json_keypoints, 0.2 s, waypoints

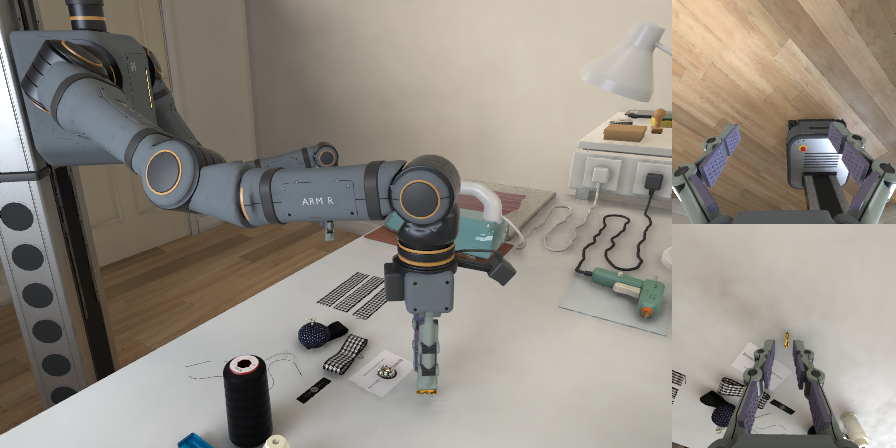R 557 -576 778, 4 0 -100, -17 -98 -1, 24. L 532 216 652, 0 0 -100, 0 -100 0, 106. Camera 384 -1044 1148, 13 93 -35, 99 -14 -2
{"right": {"points": [552.3, -575.8, 897.7, 561.1, -554.6, 777.9, 553.5, -597.4, 777.7]}, "left": {"points": [532.0, 215.6, 772.4, 531.9, 152.9, 652.3, 531.8, 278.9, 652.6]}}

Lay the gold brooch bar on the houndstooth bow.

{"right": {"points": [554.6, -578.1, 896.9, 564.7, -558.2, 777.0, 557.1, -601.1, 777.2]}, "left": {"points": [531.8, 215.8, 772.5, 531.8, 152.9, 652.4, 531.6, 278.9, 652.6]}}
